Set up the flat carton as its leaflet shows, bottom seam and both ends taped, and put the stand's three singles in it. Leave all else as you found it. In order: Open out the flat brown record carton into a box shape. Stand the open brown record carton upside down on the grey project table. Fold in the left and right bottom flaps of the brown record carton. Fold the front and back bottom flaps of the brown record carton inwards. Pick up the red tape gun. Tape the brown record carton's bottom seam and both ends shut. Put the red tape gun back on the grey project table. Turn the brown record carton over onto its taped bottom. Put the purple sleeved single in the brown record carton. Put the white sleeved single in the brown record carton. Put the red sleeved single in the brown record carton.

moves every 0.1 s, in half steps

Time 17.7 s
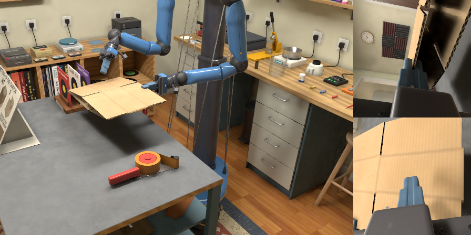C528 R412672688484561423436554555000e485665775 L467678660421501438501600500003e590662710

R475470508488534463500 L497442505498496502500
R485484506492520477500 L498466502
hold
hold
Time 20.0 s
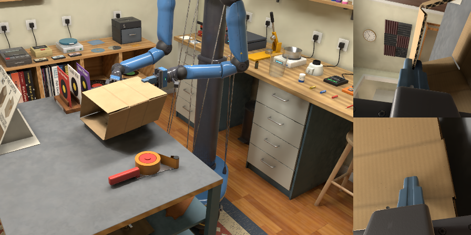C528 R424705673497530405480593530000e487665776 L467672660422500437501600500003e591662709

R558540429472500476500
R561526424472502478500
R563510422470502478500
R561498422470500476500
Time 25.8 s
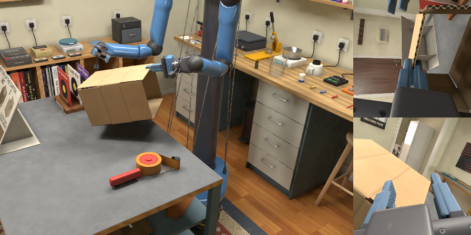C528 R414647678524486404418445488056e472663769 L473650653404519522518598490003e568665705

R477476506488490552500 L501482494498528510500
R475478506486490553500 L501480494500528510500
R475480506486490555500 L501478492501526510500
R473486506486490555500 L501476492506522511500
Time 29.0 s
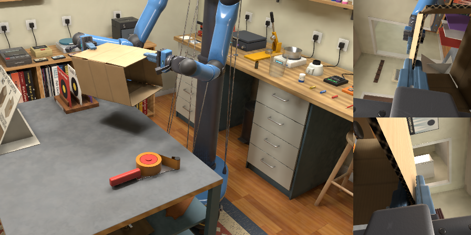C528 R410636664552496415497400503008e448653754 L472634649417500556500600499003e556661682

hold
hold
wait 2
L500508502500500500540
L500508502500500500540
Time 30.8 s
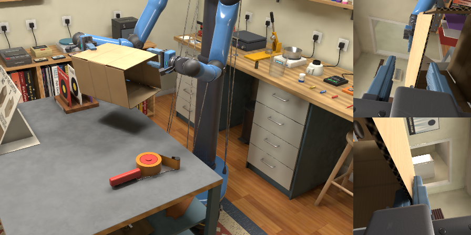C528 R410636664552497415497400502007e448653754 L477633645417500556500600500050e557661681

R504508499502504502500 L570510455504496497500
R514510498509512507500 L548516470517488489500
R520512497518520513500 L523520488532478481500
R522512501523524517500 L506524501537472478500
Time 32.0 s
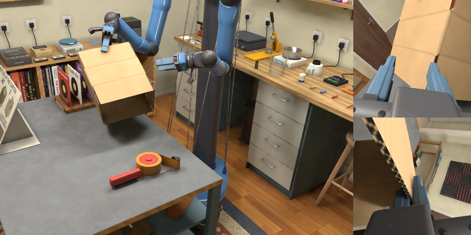C528 R422638664494549413521415451007e468661759 L486643641403522505518562577050e569665706

R521510505525526518500 L505528507541470476500
R521508505525526518500 L505530507541470476500
R520512497523522517500 L505528505535472478500
R519522477520514513500 L504520501522482487500
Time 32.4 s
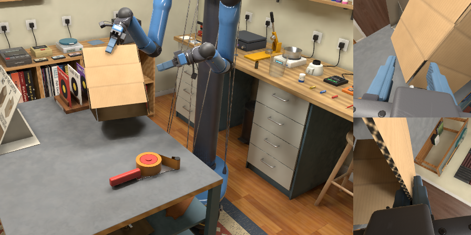C528 R426638664472561426521429433007e473661755 L487647643408538493508536593050e571665710

R518532459520506509500 L502514502509494495500
R517538449519502505500 L500512500504498497500
R516536447517500506500
R515534451515500504500
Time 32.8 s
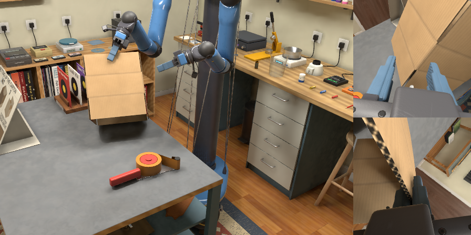C528 R430645653467570436523441423007e473659746 L487648643409540492506533594050e571665710

R514532457515500504500
R513528466515498504500
R513524466513498504500
R514522459513500504500
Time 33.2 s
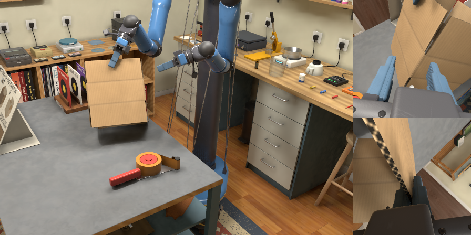C528 R432649644464575444525450417007e473655738 L487648643409540492507533594050e571665710

R515522451517500504500
R520524442521500505500 L500510500
R523526436523500505500
R522530432523500505500
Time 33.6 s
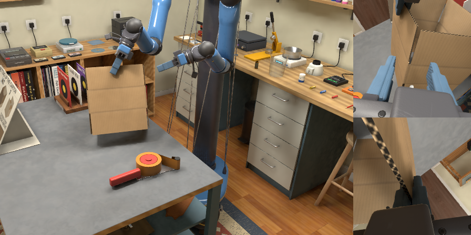C528 R436652631461581457527465410007e474648725 L487648643409540492507533594050e571665710

R520534434521500505500
R519536438521500505500
R516536445521498505500
R517536449519498503500
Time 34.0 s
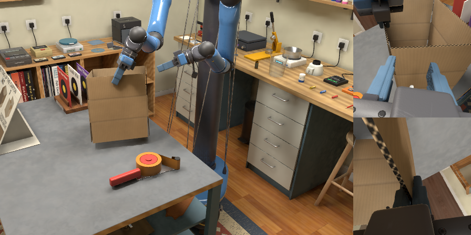C528 R440658617456585471529482406007e477637711 L487648643409540492507533594050e571665710

R515536453515500504500
R514536461510500502500
R512536470506500501500
R511534476
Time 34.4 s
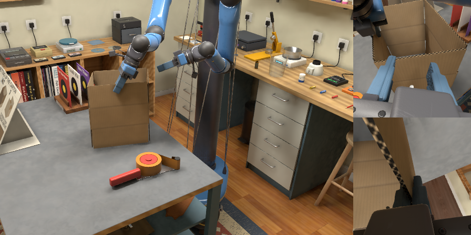C528 R443664609454586477529490405007e478626702 L487648643409540492507533594050e571665710

R507530483
R503520491
R500514500498500498500
hold
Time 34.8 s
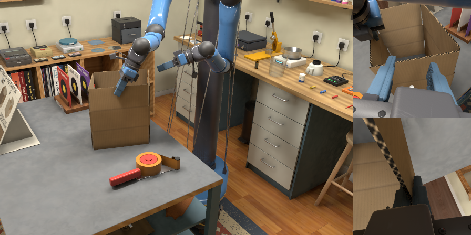C528 R444665607454586477529489405007e479624700 L487648643409540492507533594050e571665710

hold
R500510500502500500527 L500510500500500500460
R502504500 L500510500500500500460
R509482503 L500510500500500500460
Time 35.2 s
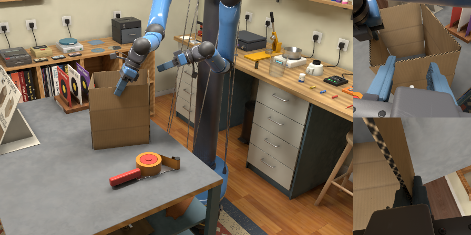C528 R444664607454586478529491405007e479623700 L487648643409540492507533594043e571665710

R513456506
R508444513498502498500 L500510500502498500464
R491446518 L498516498508494497500
R451468524502500498500 L498526498515488492500
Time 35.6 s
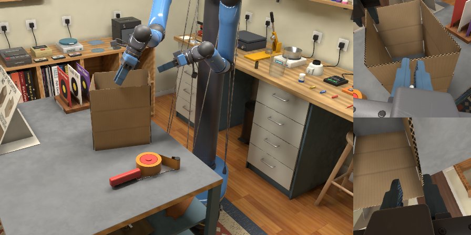C528 R444651610455586477528489405034e479624700 L487649643410542491504529596006e571665710

R415490525501500496500 L499534496523482488500
R397502526503500495500 L500538498526480486500
R395506526 L500538500526480486500
R401516525502500498500 L500536502524478486500
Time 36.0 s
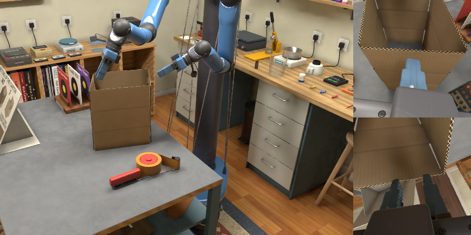C528 R421650616457588478528490405034e468624702 L487655642416553487491510599000e571665710

R408530522502500498500 L497536507524476484500
R418550520 L493532509520474483500
R432566518498500498500 L489528508514474486500
R459550512 L493520505507482491500
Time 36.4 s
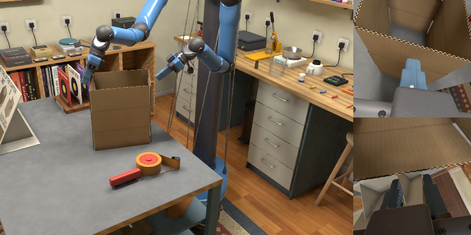C528 R405659620459589479528490404034e459624705 L485660644426564480473499596000e571665709

hold
L500510500500500500500
hold
hold
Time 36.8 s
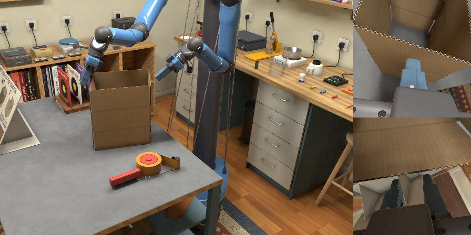C528 R404659620459588478528490405034e458625706 L485660644426564479472499596000e572665709

hold
R533524505502500498466 L474524490502498490500
R566540508502498498500 L446540478507498477500
R570552510501496496500 L438548477509498468500
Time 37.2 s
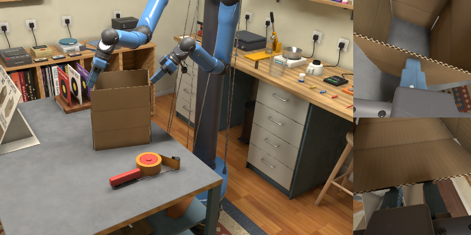C528 R413663622460589478529489405034e462628707 L478664641434573480471500596000e566665703

R562566511 L444554480511498464500
R552578512503498495500 L451566483512498462500
R541592514507498493500 L459580486514500457500
R527590506505498491500 L470588490513500455500
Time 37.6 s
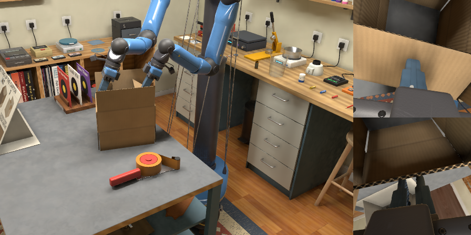C528 R423675624462590478530490405007e467635712 L468676638459590487470500595000e550661690

R518590501503498491500 L481586493514500457500
R510592502503498491500 L492586499512500462500
R504594501505500491500 L499590504513502466500
R493578497 L506574501510502472500
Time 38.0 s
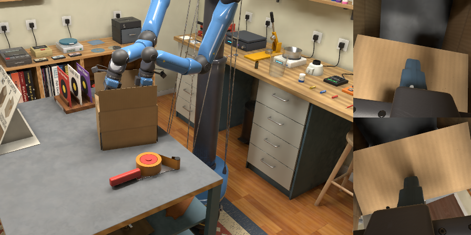C528 R425688624465591479530489405000e468636713 L467690638485599496470500596000e539657684

R488576498503500493500 L512562502509500478500
R479560495 L519548503506500485500
R476536491 L521532505
R481522493500500498500 L519522505
